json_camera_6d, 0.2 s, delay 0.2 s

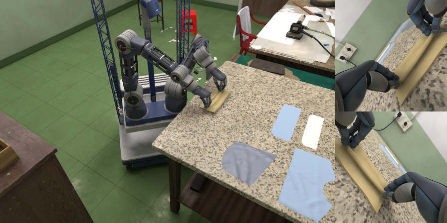R 206 -39 1239, 27 79 56, 84 8 -53, 0, tips 13 33 105, 18 45 106, 3 43 106, -11 39 102. L 297 -128 1333, 22 83 51, -69 -23 68, 0, tips 12 -33 105, 19 -44 106, 4 -43 106, -11 -39 102. Camera 1602, -3 -74 -68
{"right": {"position": [0.206, -0.039, 1.239], "rotation": [0.460, -0.614, 0.641, 0.845, 0.081, -0.529], "gripper": 0.000, "thumb": [0.013, 0.033, 0.105], "index": [0.018, 0.045, 0.106], "middle": [0.003, 0.043, 0.106], "ring": [-0.011, 0.039, 0.102]}, "left": {"position": [0.297, -0.128, 1.333], "rotation": [-0.687, 0.503, -0.524, -0.692, -0.235, 0.683], "gripper": 0.000, "thumb": [0.012, -0.033, 0.105], "index": [0.019, -0.044, 0.106], "middle": [0.004, -0.043, 0.106], "ring": [-0.011, -0.039, 0.102]}}

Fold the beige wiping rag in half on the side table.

{"right": {"position": [0.205, -0.039, 1.239], "rotation": [0.461, -0.613, 0.642, 0.845, 0.081, -0.529], "gripper": 0.046, "thumb": [0.012, 0.008, 0.104], "index": [0.018, 0.066, 0.105], "middle": [0.004, 0.070, 0.105], "ring": [-0.011, 0.068, 0.103]}, "left": {"position": [0.297, -0.128, 1.333], "rotation": [-0.688, 0.503, -0.523, -0.692, -0.236, 0.683], "gripper": 0.047, "thumb": [0.013, -0.007, 0.104], "index": [0.018, -0.071, 0.105], "middle": [0.003, -0.067, 0.105], "ring": [-0.011, -0.066, 0.103]}}
